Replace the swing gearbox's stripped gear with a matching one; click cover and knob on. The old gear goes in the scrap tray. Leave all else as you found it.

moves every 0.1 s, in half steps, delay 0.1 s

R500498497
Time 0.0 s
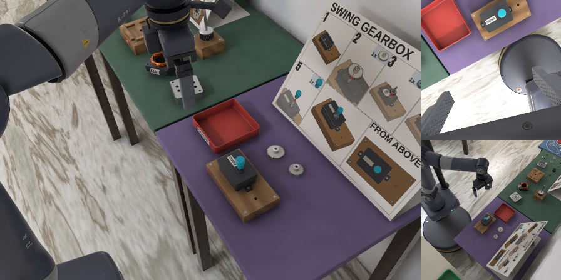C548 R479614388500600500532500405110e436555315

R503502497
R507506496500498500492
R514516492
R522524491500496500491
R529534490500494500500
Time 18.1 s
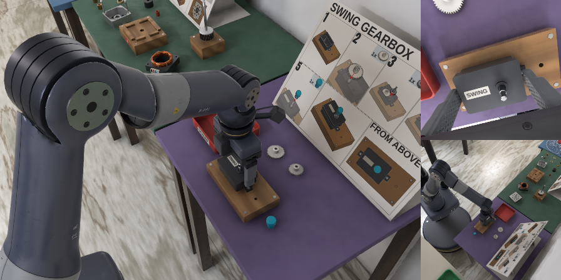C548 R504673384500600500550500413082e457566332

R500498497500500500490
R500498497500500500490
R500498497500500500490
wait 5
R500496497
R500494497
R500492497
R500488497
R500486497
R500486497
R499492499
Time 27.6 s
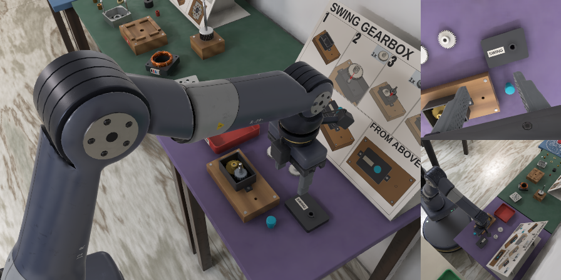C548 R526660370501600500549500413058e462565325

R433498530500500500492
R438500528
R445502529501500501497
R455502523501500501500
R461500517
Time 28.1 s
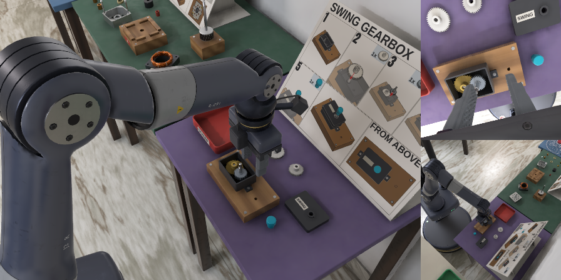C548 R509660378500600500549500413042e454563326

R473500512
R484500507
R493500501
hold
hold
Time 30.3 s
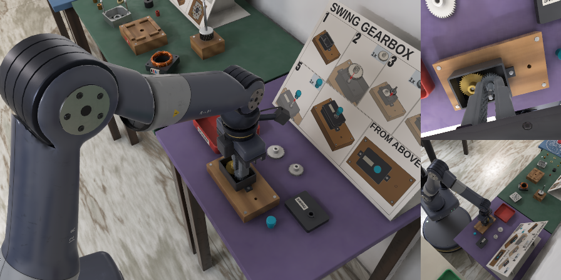C548 R505671381501600500550500413012e457565330

hold
hold
hold
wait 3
R499496499
R499494499
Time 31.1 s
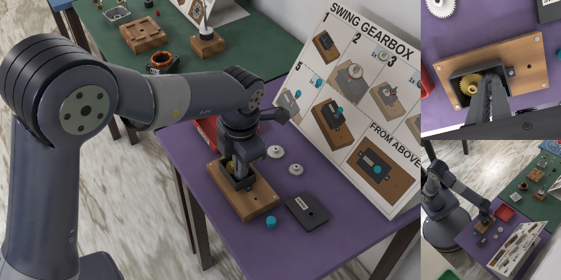C548 R505671381500600500550500413006e457565330

R499492499
R499492499
R497490497
R499488496
R500486497
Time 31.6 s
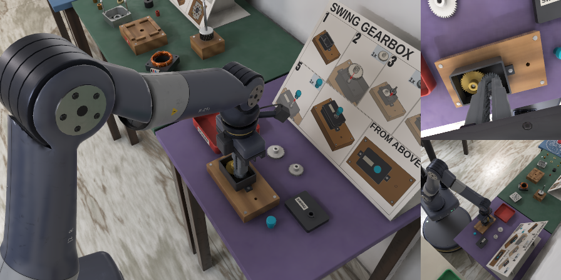C548 R505669381500600500550500413006e456564330

R501488499
R499488499
R497486497
R497486497
R499488499
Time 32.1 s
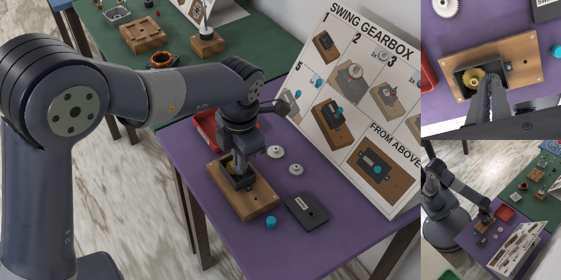C548 R505665381501600500550500413006e454563328

R500488500
R500488500
R499488499
R499488499
R500488500
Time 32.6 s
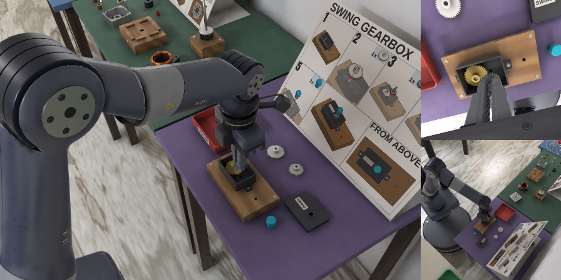C548 R505662381501600500550500413006e454563327

R501488499
R500490497
R499490496
R497492497
R499494499
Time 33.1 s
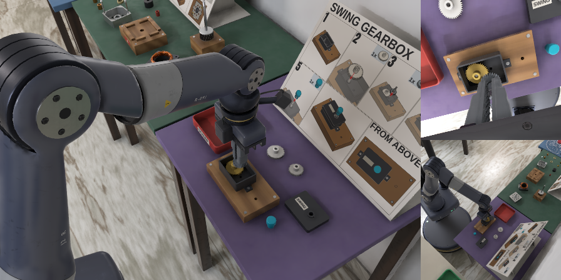C548 R505660381501600500550500413006e453562327

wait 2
R500498497
hold
R502498496
R503498494
R506500489
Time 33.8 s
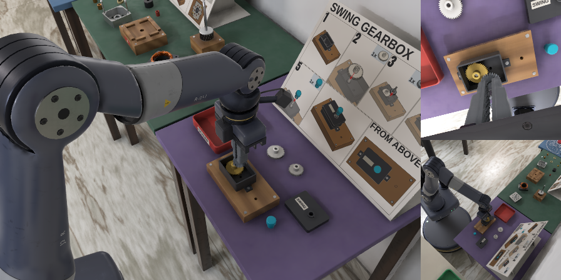C548 R505660381500600500550500413006e453562326

R510500482
R511500476
R512500472
R515500469
R517500468
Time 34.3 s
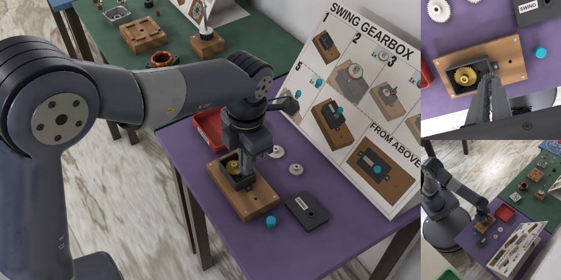C548 R509660375500600500550500413006e454562324

R515504467
R515510469499502501500
R512520475
R506528486
R503528494
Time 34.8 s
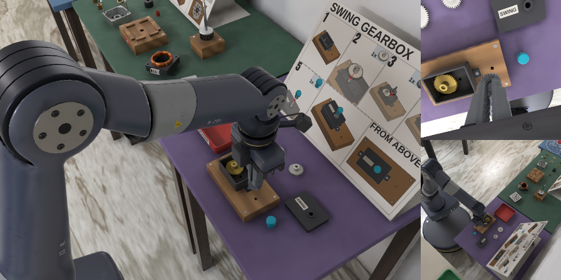C548 R513664368500600500549500413006e456562323

R500524497
R500518497
R500512497
hold
hold
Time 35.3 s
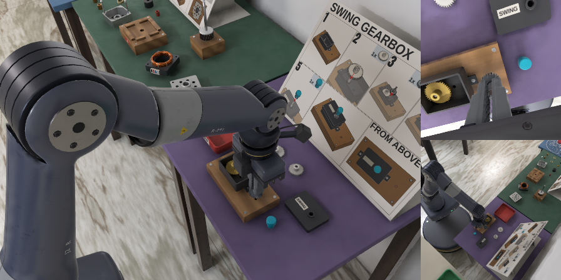C548 R513669368500600500549500413006e458563324

hold
R499500499
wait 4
R501500499
R501502499
hold
R499502499
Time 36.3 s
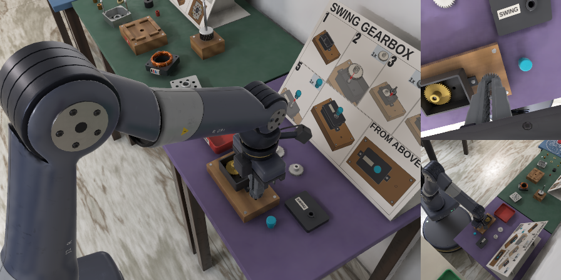C548 R513670368500600500549500413006e459564324

hold
R499502499
hold
R500502497
R501502499
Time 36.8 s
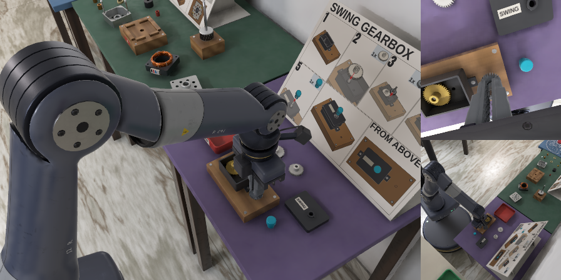C548 R513670368500600500549500413006e459564324

R501502499
R500502500
hold
R499500499
R499500499
R501502499
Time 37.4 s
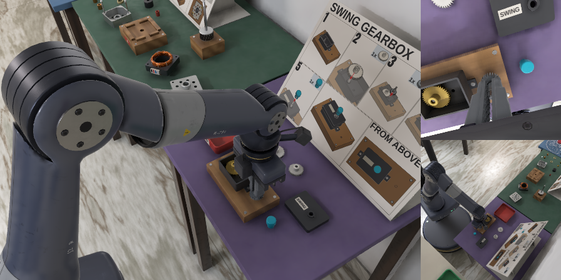C548 R513671368500600500549500413006e459564325

R500502500
R499498499
hold
hold
hold
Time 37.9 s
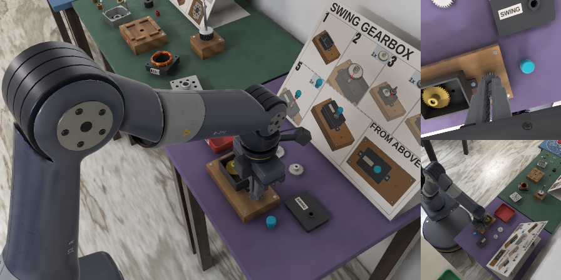C548 R513672368500600500549500413006e459564325

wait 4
R497498497
hold
hold
hold
R500502497
hold
hold
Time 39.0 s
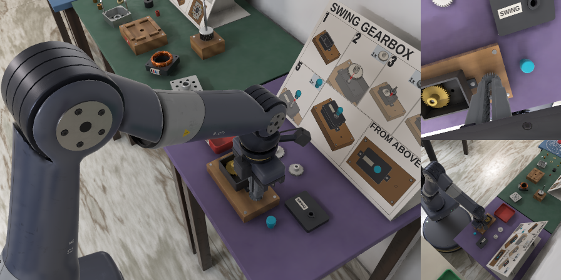C548 R513672368500600500549500413006e459564325

R499500499
R499502499
R499502499
R500502500
R500502500
R499502499
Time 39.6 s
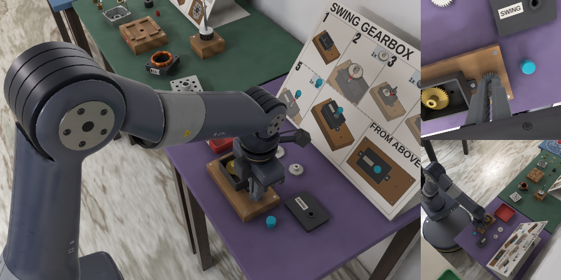C548 R513673368500600500549500413006e460564325

R499502499
R499502499
R499502499
R499504496
R499498499
hold
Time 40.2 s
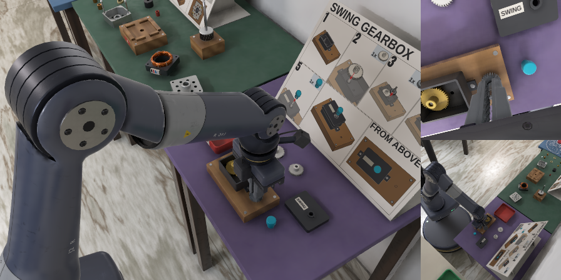C548 R513673368500600500549500413006e460565325

R500500497
hold
hold
hold
R499498499500500500514
hold
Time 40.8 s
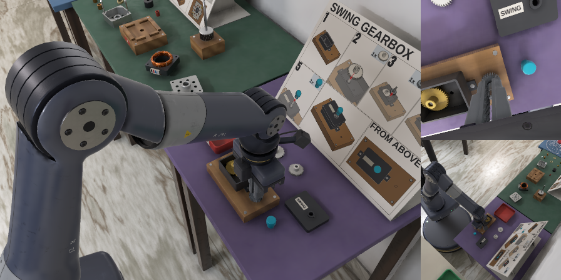C548 R513673368500600500549500413008e460565325

hold
R500500497
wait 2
R499498499
R499494499
R499488499
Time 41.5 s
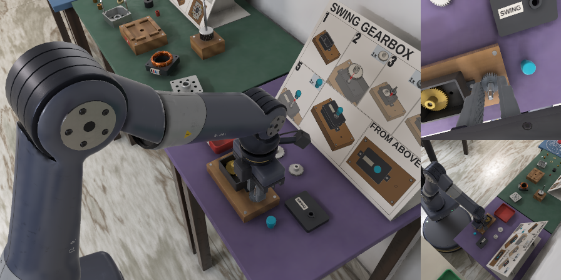C548 R513673368500600500549500413020e460565325

R499480499
R499472499
R500466500
R497462503
R493462510
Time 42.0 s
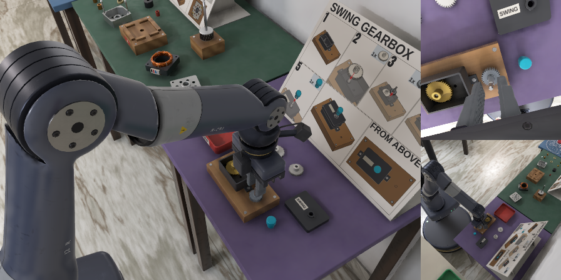C548 R513668368500600500549500413020e458563324

R488466519
R481480532
R475496540
R473502542
R475502540501498499500
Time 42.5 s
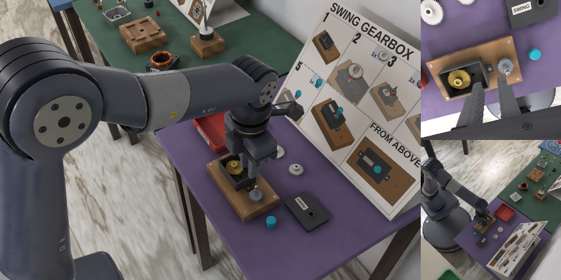C548 R508661376500600500549500413020e454562326

R475504540
R476508536
R481516526501500501500
R485526517
R493530507
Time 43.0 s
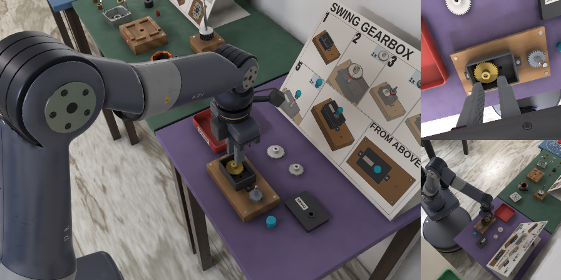C548 R502664386500600500550500413020e454564331

R497526500
R499518499
R499510499
R499504499
R500502497
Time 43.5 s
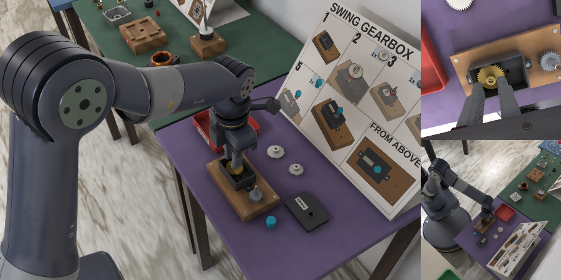C548 R501670387500600500550500413020e455565332

hold
R500498497
hold
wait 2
R501502499
R501504499
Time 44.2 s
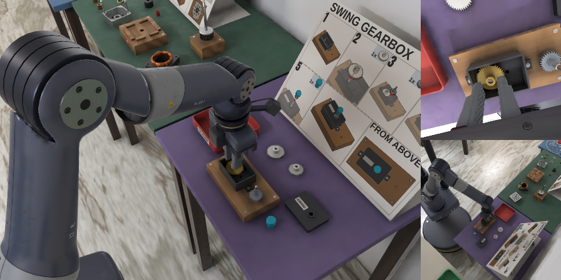C548 R502670387500600500550500413020e455566333

R503506500
R503506500
R501506499
R500506497
R500508497
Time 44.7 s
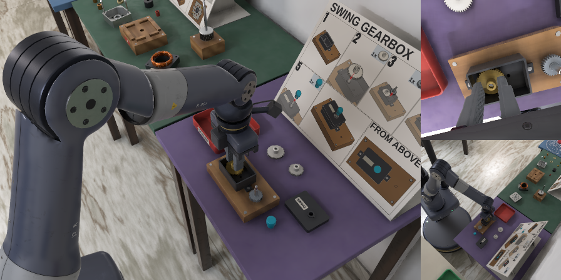C548 R502672387500600500550500413020e456566333

R499508499
R499508499
R499506499
hold
hold
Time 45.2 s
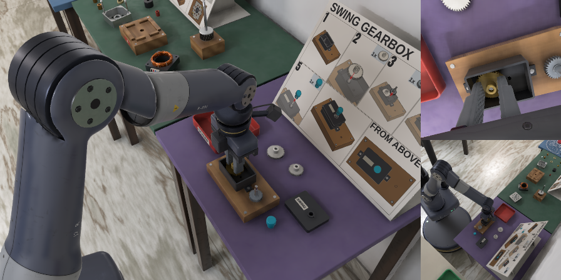C548 R502674387500600500550500413020e457567334

hold
R500498497500500500497
R500498497500500500507
R499498499500500500483
hold
hold
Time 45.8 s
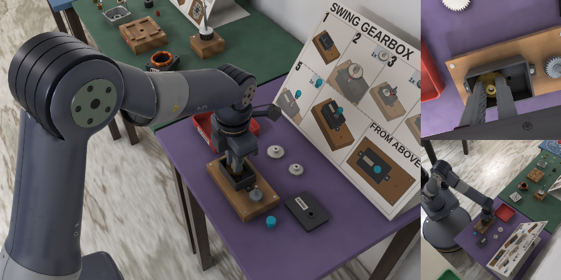C548 R502674387500600500550500413013e457567334

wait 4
R499496499
R499494499
R499492499
R499492499
R500492497
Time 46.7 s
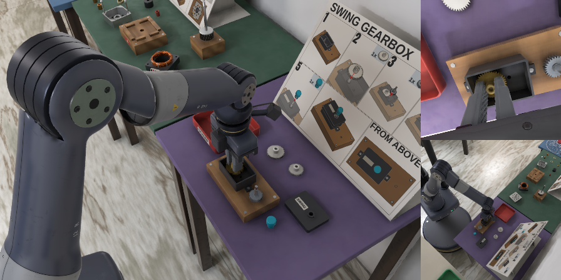C548 R502673387500600500550500413013e456567334

R500490497
R500486497
R499486499
R499486499
R500486497
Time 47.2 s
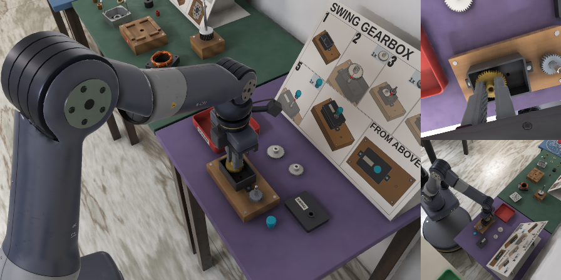C548 R502671387500600500550500413013e456566333

R500486497
R499488496
R497488497
R497488497
R499488499
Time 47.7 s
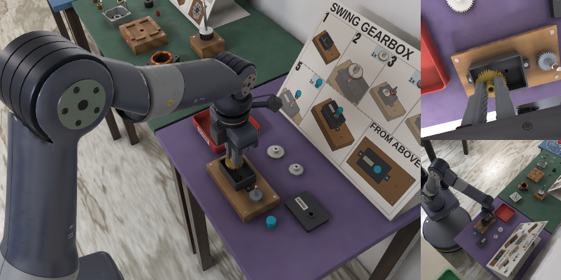C548 R502667387500600500550500413013e454565332

R500490497
hold
hold
hold
R500492500
R498484504
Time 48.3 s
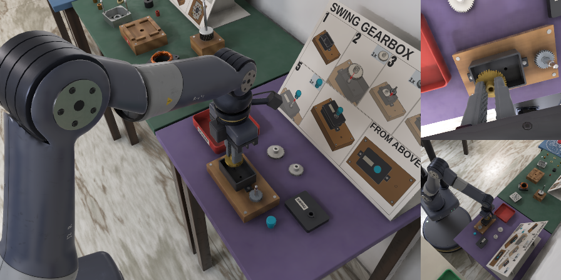C548 R502666387500600500550500413013e454564331

R497484517
R496490531
R496498545
R494502558
R491504566
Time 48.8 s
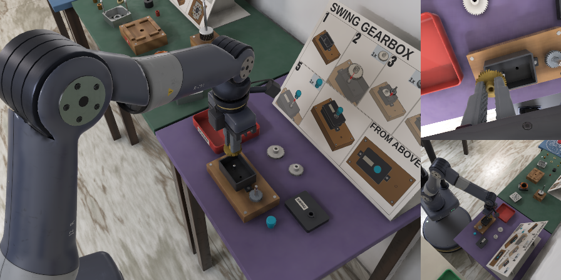C548 R501663395500600500550500413013e455567337

R492502570
R495502571
R495506573
R494512569
R494518566
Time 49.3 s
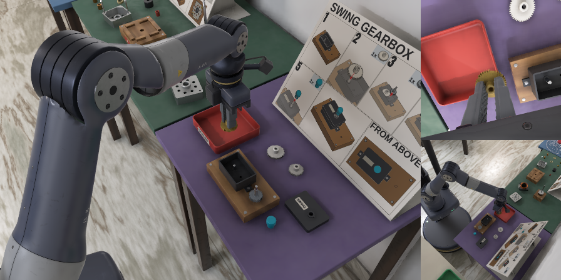C548 R499665415500600500550500413013e457577350

R496534548
R496552525
R498552510
R499542501
R499528496
